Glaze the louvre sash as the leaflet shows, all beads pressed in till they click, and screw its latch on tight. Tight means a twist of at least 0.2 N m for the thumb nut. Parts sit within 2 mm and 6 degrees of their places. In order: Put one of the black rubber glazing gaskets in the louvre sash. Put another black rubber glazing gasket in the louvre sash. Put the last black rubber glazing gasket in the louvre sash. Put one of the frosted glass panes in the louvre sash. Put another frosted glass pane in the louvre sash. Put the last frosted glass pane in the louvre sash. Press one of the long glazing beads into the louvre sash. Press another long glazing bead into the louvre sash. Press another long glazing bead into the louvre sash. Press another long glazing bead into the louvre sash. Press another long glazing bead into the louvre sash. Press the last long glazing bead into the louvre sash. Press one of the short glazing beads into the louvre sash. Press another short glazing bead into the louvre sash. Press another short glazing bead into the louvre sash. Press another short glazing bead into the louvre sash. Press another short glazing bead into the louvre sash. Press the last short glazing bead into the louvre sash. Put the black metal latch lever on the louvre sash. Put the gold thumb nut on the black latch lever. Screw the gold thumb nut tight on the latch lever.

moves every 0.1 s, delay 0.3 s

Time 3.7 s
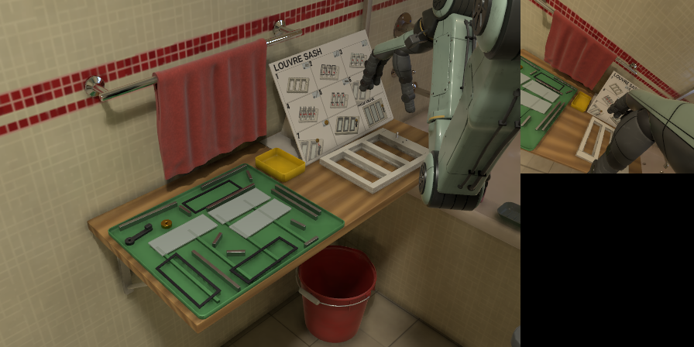C534 R572637531499600500444500583115t519487648i527625649m505626650r484626645e584639447

hold
B501500498
B502500492
B504500483
B507500474
R501500501 B509500466
B511500459
R501500500 B513499453
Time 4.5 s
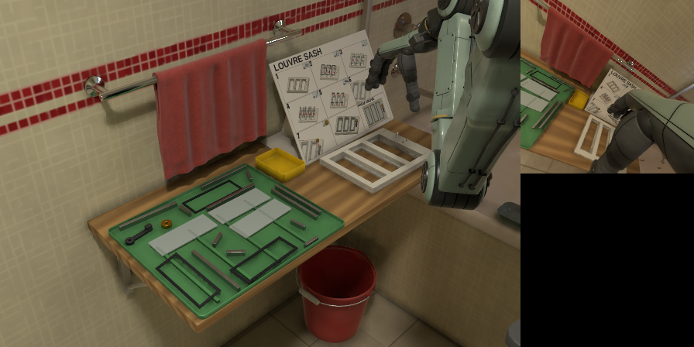C534 R577637532500600500447500585115t519487648i527625649m505626650r484626645e585639448

B514499447
B515499443
B516499440
B517499437
B518499435
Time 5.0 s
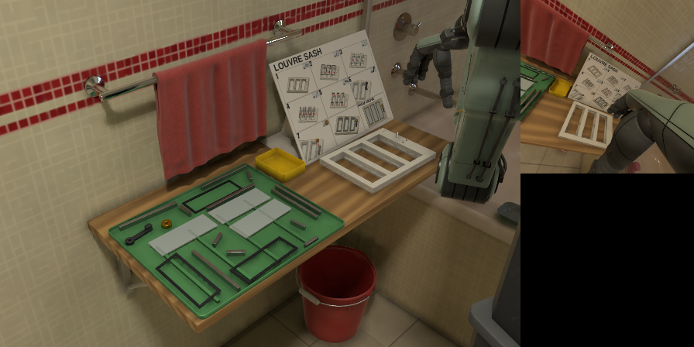C534 R600637538500600500463500593115t519487648i527625649m505626650r484626645e593639453

R501500500 B518499434
B518499435
B517499437
B516499440
B515499443
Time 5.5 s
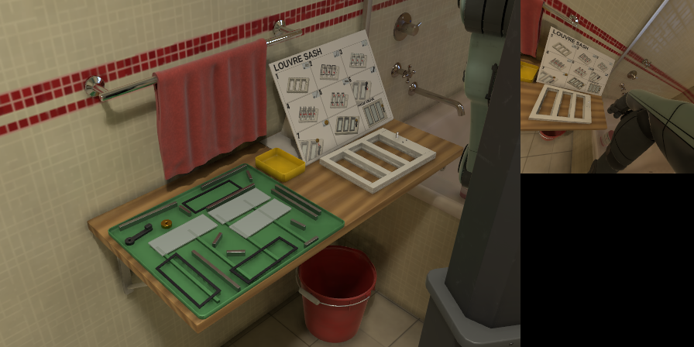C534 R634637539499600500487500599115t519487648i527625649m505626650r484626645e606639458

R499500500 B514499448
B513499454
B511499461
B508500469
B506500477
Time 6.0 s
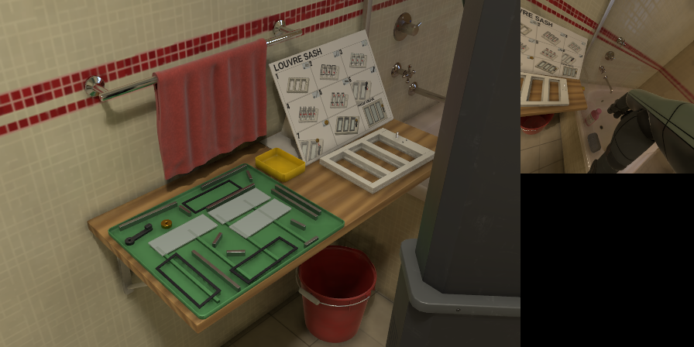C534 R662637533499600500508500600115t519487648i527625649m505626650r484626645e618639460

R499499499 B504500484
R498499501 B502500491
R499500501
hold
hold
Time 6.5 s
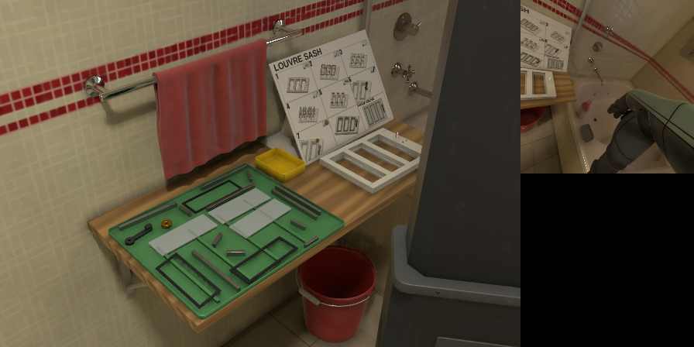C534 R674637528499600500518500598115t519487648i527625649m505626650r484626645e624639460

hold
R500497500e500497500
R500490500e500490500
R500483500e500483500
R500482500e500482500
R500487500e499486500
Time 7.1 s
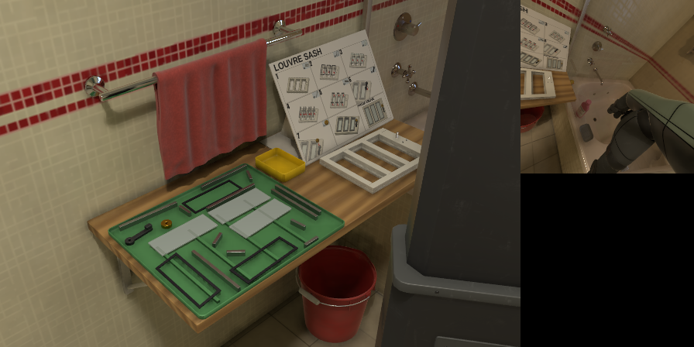C534 R675636528500600500518500598115t519487648i527625649m505626650r484626645e625639460

hold
hold
hold
hold
hold
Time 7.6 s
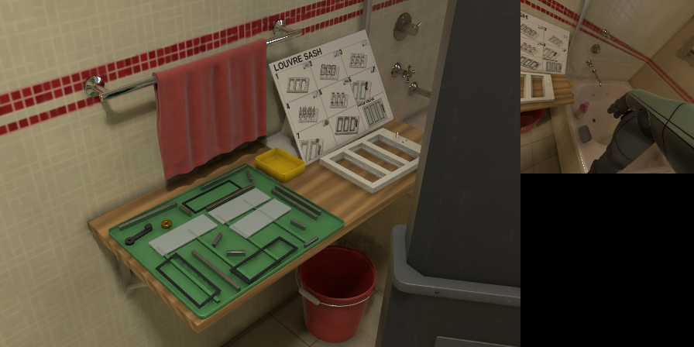C534 R675630528500600500518500598115t519487648i527625649m505626650r484626645e625631460

hold
Ri498500500m500489500r500496501
Ri496500500m500459491r500473498
Ri494500499m501436465r501433476
Ri494500499m503446447r502432446
Ri497501500m501473458r503460441
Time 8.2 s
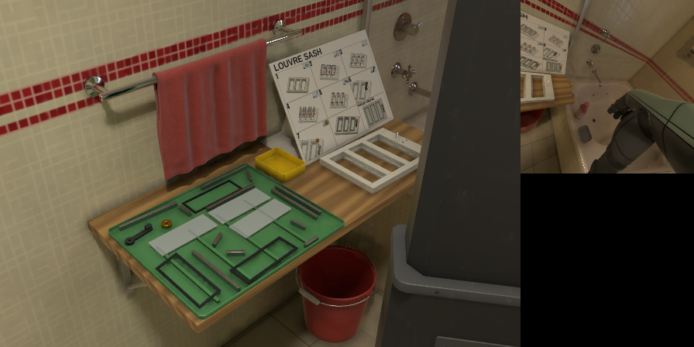C534 R675630528500600500518500598115t519487648i526625649m505617650r484622646e625631460

Ri498501500m501494477r502491462
Rm501499491r501501488
Rr500500496
R496501499t500502501i500498501m500499498
R484505498500499500500t500506501i500495501
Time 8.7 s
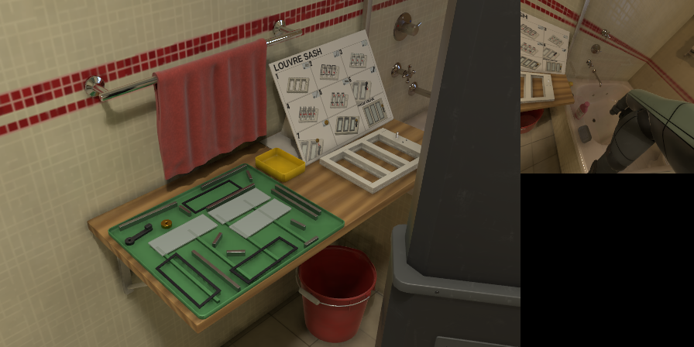C534 R675629528500600500518500598083t520487648i520625648m508553593r487549582e625631460

R470510497500498500500t500509501i500491501
R457514495500497500500t500511501i500491501
R450517494501497500500t500509500i500491499
R448518494501497500500t500506500i500491499
R449519494500496500500t500503498i500491500
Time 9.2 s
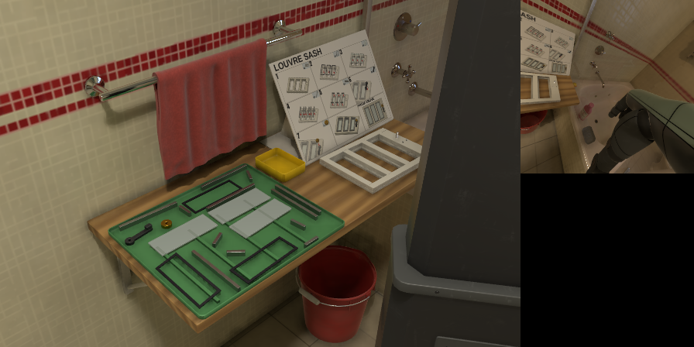C534 R666633527500600501516499599072t520494648i520616651m508552590r486548580e620634458

R450518494500496501500t500503498i500491495
R451518494500497501500t500506500i500490490
R451519494501497501500t500508499i500495492
R451520495501496501500t500509495i501496492
R450519494501496501500t501510487
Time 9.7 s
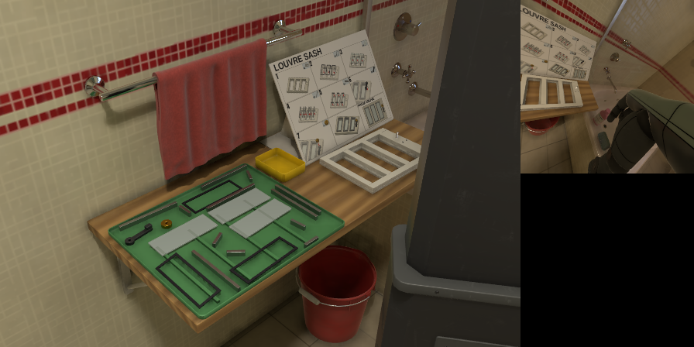C534 R640642524500600501511499599054t520503649i520601649m508552590r486548580e599642446

R450518494501497501500t501509495i500496499
R450519494500497500500t499498502i499500499
R451519495500496500500t500499499i500501499
R452519495501496501500t499503496i500498500
R455518495501497501500t500513495i501491499m500500497r500500497
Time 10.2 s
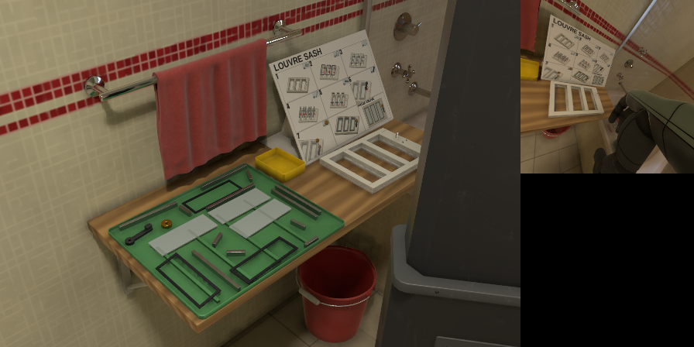C534 R613652521500600502505498600035t521518639i521593637m508552590r486548580e584644427

R469512496501498501500t500501495i500501499m500501500r500501500
R488505498t500501500i500499499m500500499r500501500
R499501500t500494499i499505500m500500502r500500502
Rt500497498
hold
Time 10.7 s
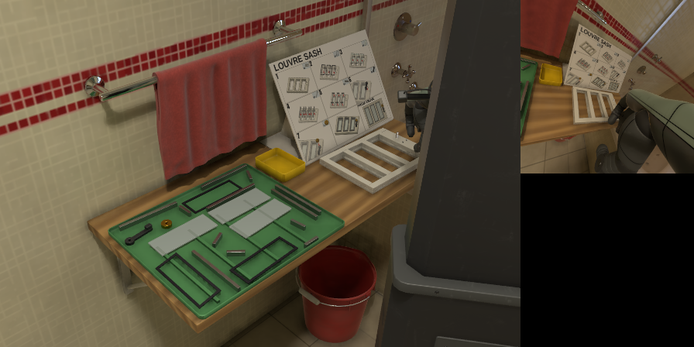C534 R588661519501600503499497600029t521523636i521590636m508553588r486549579e583642411

hold
R500504513500499500500i500501500
R499509526501498500500
R492513533501496501500
R483516533501494501500
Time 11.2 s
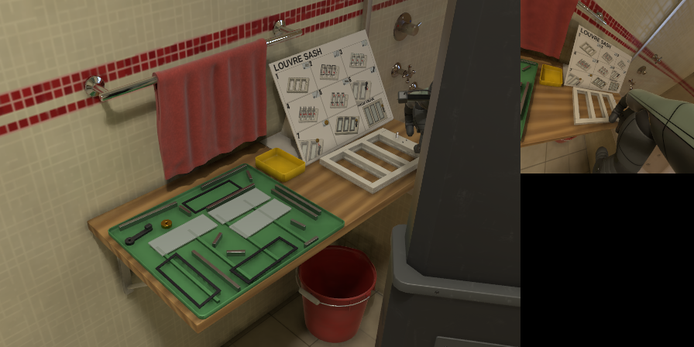C534 R588662519500600503499497600035t521519635i521593636m508552590r486548580e583642410

R468516521501493500500
R456515508502493500500
R450515501502493500500
R450515500502493501500
R451514500502492501500
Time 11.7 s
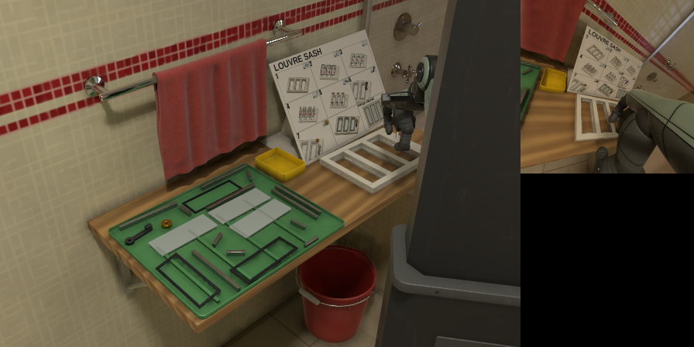C534 R578670534499600504489496599035t520519634i521593636m508553590r486548580e586643422

R451514498502492501500
R452514492501491501500
R453514485501491501500
R455513479502491502500
R458514473501490502500
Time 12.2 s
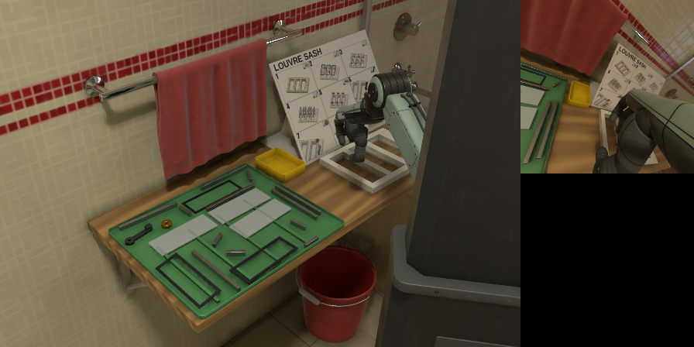C534 R551677534499600506475493597035t521519634i521593636m508553590r486548580e588643423

R460513469501489502500
R462511467501489502500
R462512467501490501500
R462514468501490501500
R463514466500489502500
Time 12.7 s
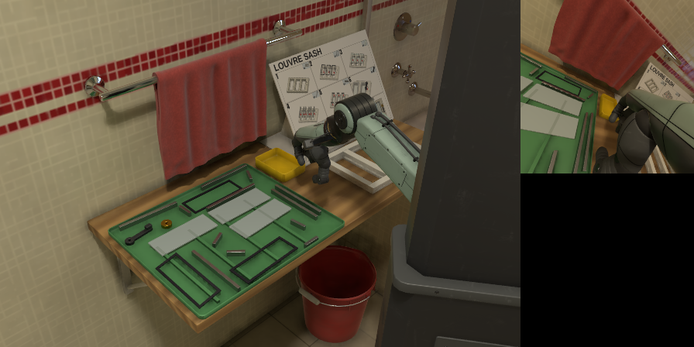C534 R528685521496600508458491590035t521519634i521593636m508553590r486548580e592643421

R466513464500489502500
R469512462501490502500
R472513459501490502500
R475513459501490502500
R478512462500491502500
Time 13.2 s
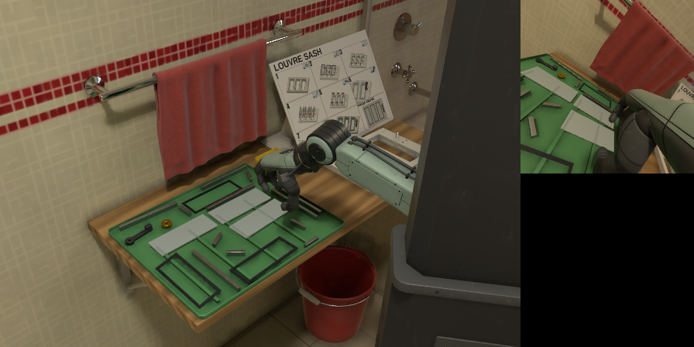C534 R508692503494599510441489580035t521519634i521593636m508553590r486548580e597643421

R484514471500493502500
R490516481499496501500
R496514491499498501500
R500511497
R501506499
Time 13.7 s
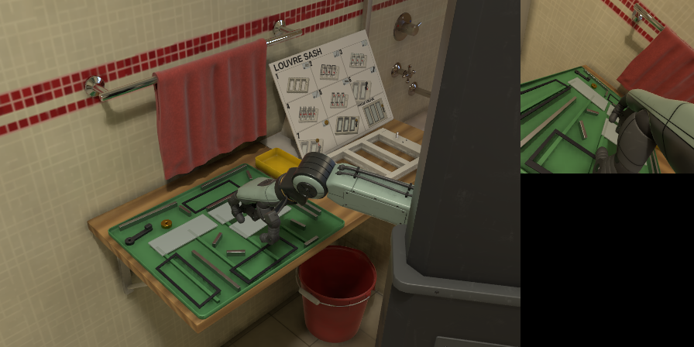C534 R496699485490599511430486570035t521519634i521593636m508553590r486548580e602642423

hold
R500500500
hold
R500501500
R499507501
R499513501501500499500
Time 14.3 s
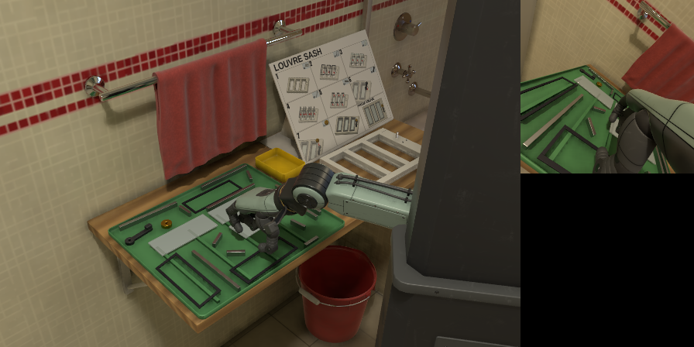C534 R495703483489599510430486570035t521519634i521593636m508553590r486548580e603642423

R500514500
R499512500500500500500
R499508501
R498503503
R496501504
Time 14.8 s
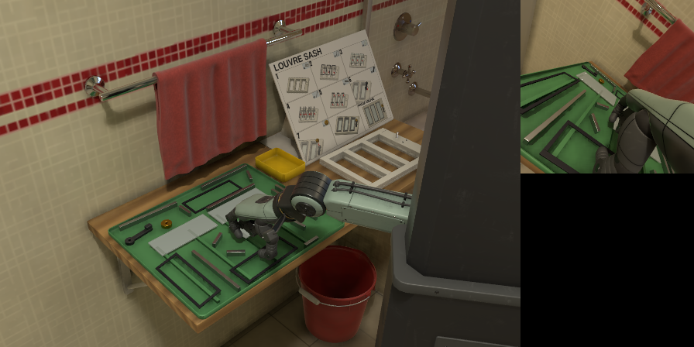C534 R495708483490599510430486570035t521519634i521593636m508553590r486548580e602642423

R495500504
R496500504
R496500504
hold
hold
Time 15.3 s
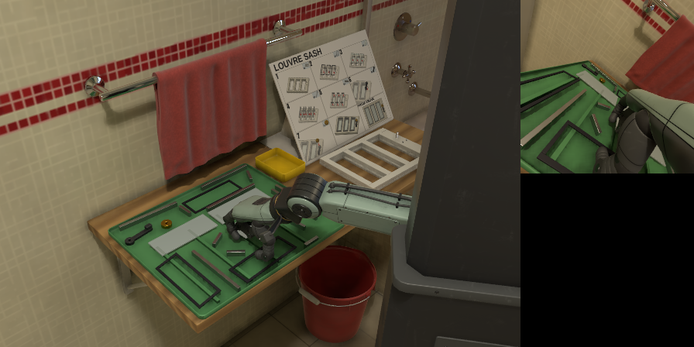C534 R493710485490599510430486570035t521519634i521593636m508553590r486548580e599643424

R502497498
R504495496
R509492491498500499500
R513491488497500497500
R516495485495500495500
